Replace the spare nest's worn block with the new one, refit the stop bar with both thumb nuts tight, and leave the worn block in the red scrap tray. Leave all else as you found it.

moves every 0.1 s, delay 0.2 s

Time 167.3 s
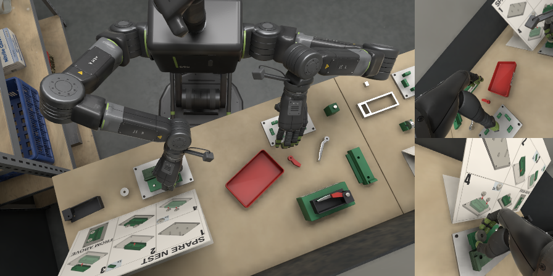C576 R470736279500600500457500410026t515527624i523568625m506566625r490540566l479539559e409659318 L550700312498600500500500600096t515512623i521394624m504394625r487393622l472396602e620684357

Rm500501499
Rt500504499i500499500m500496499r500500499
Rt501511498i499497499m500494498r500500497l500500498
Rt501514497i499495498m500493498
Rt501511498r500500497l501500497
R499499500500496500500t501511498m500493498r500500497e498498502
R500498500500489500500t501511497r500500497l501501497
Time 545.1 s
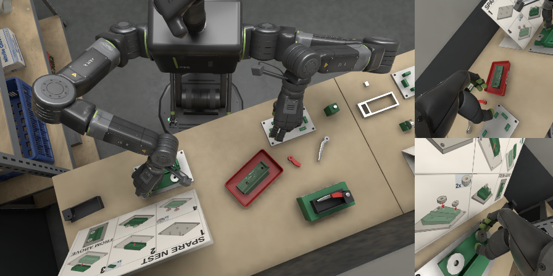C576 R453737272500600501432500427036t515521624i523572625m507573625r490540566l479539559e401662320 L548703315498600501510500600052t515487624i523420625m506419625r490459566l479461559e621684362

hold
hold
Rt499502500i500498500m500497500
R499499501t500504500i500495500m500495500
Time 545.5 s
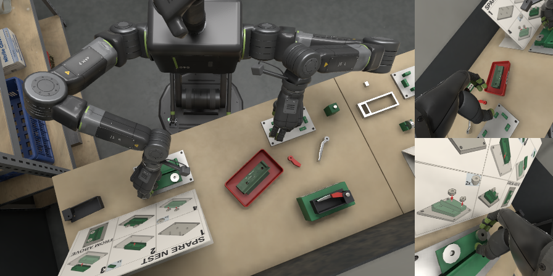C576 R453737272500600500445501417035t515522624i523572625m507572625r490540566l479539559e396663321 L548703315498600500510500600052t515487624i523420625m506419625r490459566l479461559e621683362

Rt500504500m500495500
Rt500504500i500495500m500495500
Rt500504500i500501500m500495500
Rt500504500i500501500m499500500
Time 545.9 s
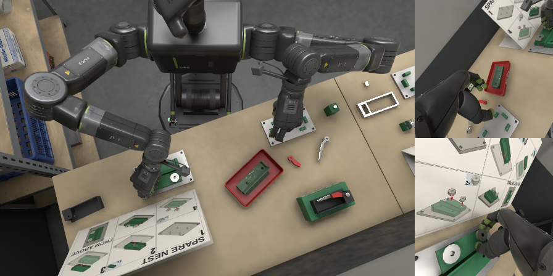C576 R453737272500600501445501417027t515526624i524568626m507568625r490540566l479539559e396663321 L548703315498600500510500600052t515487624i523420625m506419625r490459566l479461559e621683362

Rt500501500
Rt501512497i499491498m500492497r500500499l500500499
Rt502525491i498484496m500484494r500500497l500500497
Rt502525491l501500497
Rt502525490i498485495m499486494r500500497
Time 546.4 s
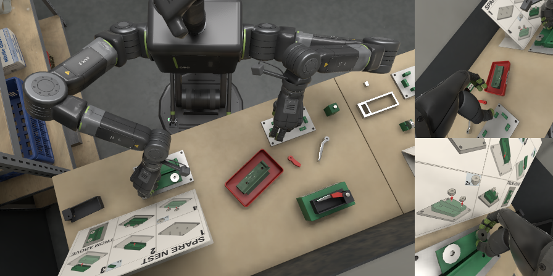C576 R453737272500600500445501417023t515529624i524568626m506566625r490540565l479539559e396663321 L548703315498600500510500600052t515487624i523420625m506419625r490459566l479461559e621683362

Rr500500497l501501498
Rl500500498
Rm500487495r500500497l500500498
Ri499485496l500500498
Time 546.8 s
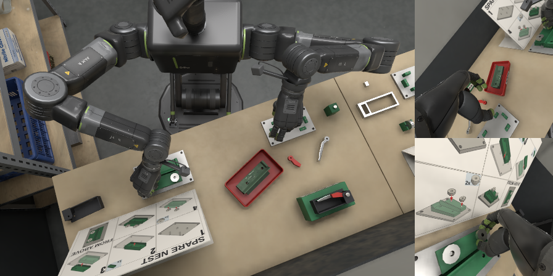C576 R453737272500600500445501417020t515530624i523567625m506564625r490540561l479540555e396663321 L548703315498600500510500600052t515487624i523420625m506419625r490459566l479461559e621683362

Rt502525491r500501497l500501498
R500499501500502500500t502527490i498484495l500501498
R500499501500505500500t503530487i497482494m500485493
R500499501500510500500t503534485i497481493m499483492r500501499l500501499
R500499500500516500500t504535484i497480493m499482492l500501499
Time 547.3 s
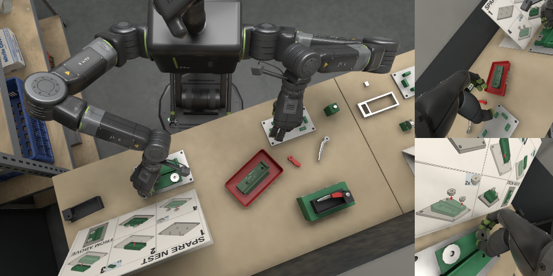C576 R452737272500600500444500417020t515530624i524567625m506564625r490541558l479541552e397663321 L548703315498600500510500600052t515487624i523420625m506419625r490459566l479461559e621683362

R500499500500519500500t504532486i497482494m499484493r499501499e518497493
R499499500500520500500t505525491i497486496m501488495r499501499
R499499501500518500500
R499499502500514500500t509529488i497486495m500486493r500501499
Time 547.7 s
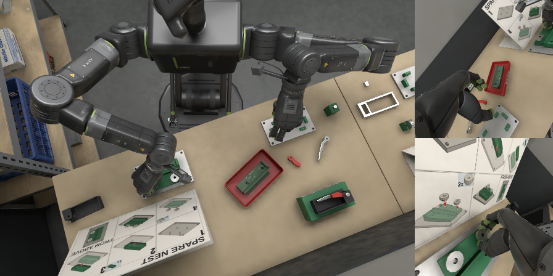C576 R453737272500600500429500430019t512530623i524565625m505563625r490542557l478542551e402663319 L548703315498600500510500600052t515487624i523420625m506419625r490459566l479461559e621683362

R499499502500509500500t511532486i497484494m499483492
Rt512535484i497482494m498481491
hold
Rt513535483
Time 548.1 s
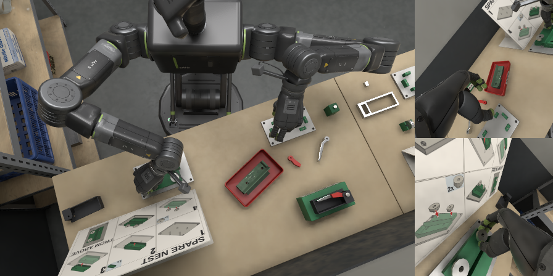C576 R453737272500600500417500445018t509531623i524564625m507564625r490543556l478542551e406663317 L548703315498600501510500600052t515487624i523420625m506419625r490459566l479461559e621683362

Rt514535484i496482493
R499499501500502500500
R499499501500507500500
R499499501500512500500
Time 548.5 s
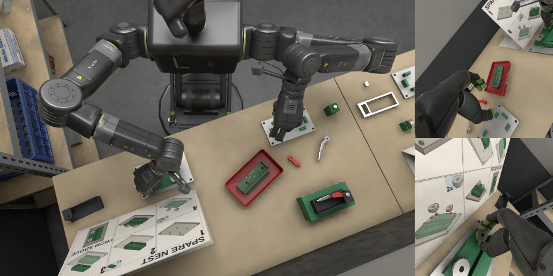C576 R453737272500600500416500446018t510531623i524564625m506564625r490543556l478542551e406663317 L548703315498600500510500600052t515487624i523420625m506419625r490459566l479461559e621683362

R499499501500515500500t515535483
R499499501500515499500
R499499501500510499500t517535483
hold
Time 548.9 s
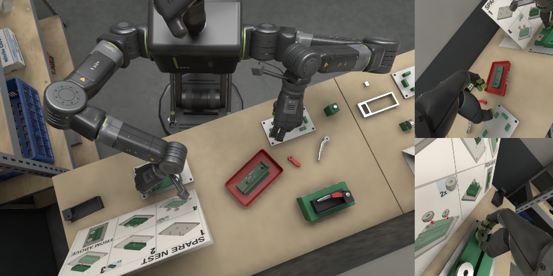C576 R453737272500600500408500461017t509531623i524564625m505563625r490543556l478542551e409664315 L548703315498600500510500600052t515487624i523420625m506419625r490459566l479461559e621683362

Rt517535483i496480492m500485493
R499499499500501500500
hold
R499499500t510519494i498489497m501493497
R499499501t500501500i501500500m501500500
Rt500499500i500501500m500501500
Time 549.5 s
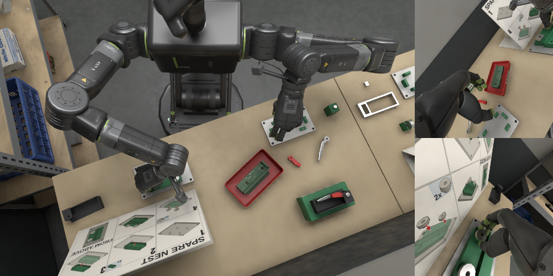C576 R453737272500600500406500465017t509531623i525565625m505561624r490543556l478542551e410664315 L548703315498600500510500600052t515487624i523420625m506419625r490459566l479461559e621683362

R499499501t500499500i499502500m499501500
Rt501499500i499502500m499502500
Rt501498500i500502500m500502500
Rt503490500i500508500m501510500r500498504l500499503
Rt505486501i499510500m501512501r500499504
Rt504491501i499506500r500498507l501498506
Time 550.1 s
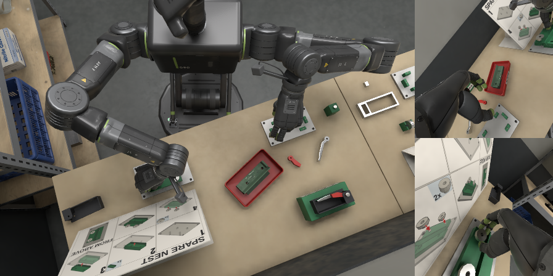C576 R453737272500600500406500465023t509529623i525569626m504564625r490543556l478542551e410664315 L548703315498600500510500600052t515487624i523420625m506419625r490459566l479461559e621683362

Rt503499501i499498500m501501501l500499503
R499495502500499500500t502497500i500502500m501504500r500500503l500500503
R500490502500498500500t501496500i500504500m501505500r500500502l500500502
R500482502500496500500r500500502e499489507
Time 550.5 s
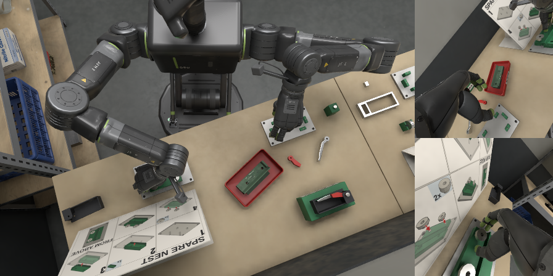C576 R453737272500600500406500465043t514517624i524576626m506575626r490540563l479540556e410664315 L548703315498600500510500600052t515487624i523420625m506419625r490459566l479461559e621683362

R499476503500495500500
R497473507500492500500r500500501l500500501
R494473513500488500500r500500501
R492475519500485500500l501499501
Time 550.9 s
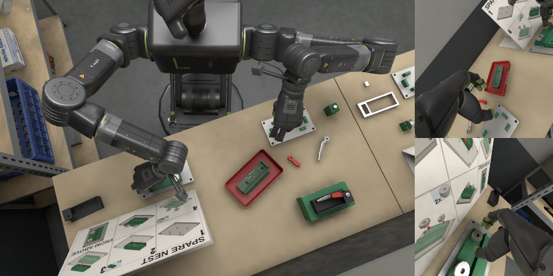C576 R453731273500600500408500461051t515514624i524580626m507580626r490540565l478540558e409660318 L548703315498600500510500600052t515487624i523420625m506419625r490459566l479461559e621684361

R491477522500484500500
R491478523500484500500
R490479522500484500500e474490522
R491479522500484500500
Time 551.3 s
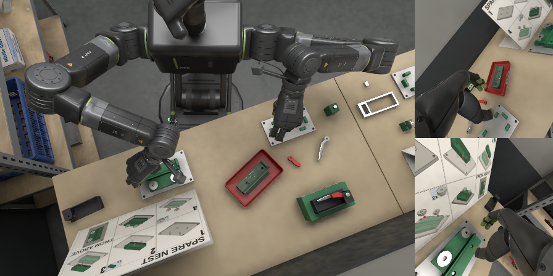C576 R450721279500600500417500444051t515513624i524580626m507580626r490540566l479539559e400655325 L548703315498600500510500600052t515487624i523420625m506419625r490459566l479461559e621684361

R491479524500484500500
R491480525501484500500
R490478524501484500500
R491479521500485500500
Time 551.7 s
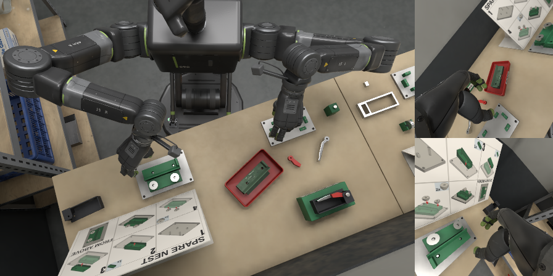C576 R447713289500600500432500427051t515513624i524580626m507580626r490540566l479539559e390652334 L548703315498600501510500600052t515487624i523420625m506419625r490459566l479461559e621683362

R493483517500487499500
R495487513500490500500
R496489510501493500500
R497493506501496500500
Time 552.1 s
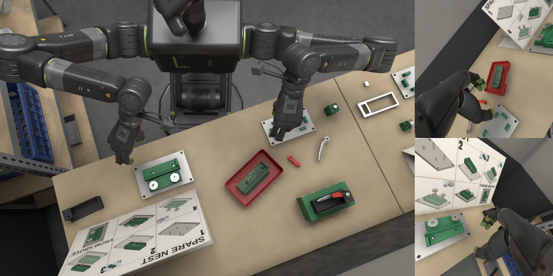C576 R443705297500600500449500414051t515513624i524580626m507580626r490540566l479539559e380653343 L548703315498600500510500600052t515487624i523420625m506419625r490459566l479461559e621683362

R498496503
hold
hold
R500500500
